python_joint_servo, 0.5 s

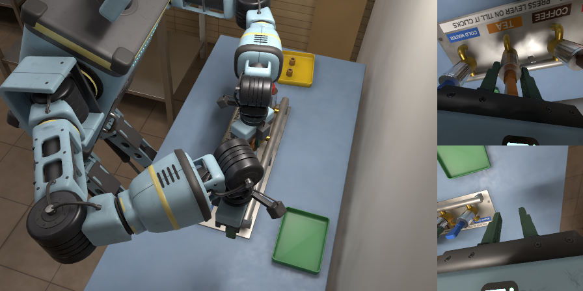R joints 127 64 -89 101 97 -100 41, 490 -374 220, 0 0 -100, -6 -100 0, 33. L joints 119 -2 -94 80 -87 87 -126, 466 -91 127, 0 0 -100, 47 88 0, 39. Torso joints 408. Base. Camera 573 -822 1033, -16 61 -77, 97 26 0
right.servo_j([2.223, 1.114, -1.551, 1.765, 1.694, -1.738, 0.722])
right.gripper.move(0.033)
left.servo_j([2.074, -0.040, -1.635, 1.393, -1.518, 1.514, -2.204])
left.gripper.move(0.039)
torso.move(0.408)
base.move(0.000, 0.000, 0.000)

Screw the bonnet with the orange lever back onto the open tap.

right.servo_j([2.224, 1.114, -1.551, 1.766, 1.694, -1.738, 0.723])
left.servo_j([2.072, -0.041, -1.633, 1.393, -1.522, 1.514, -2.536])
left.gripper.move(0.051)
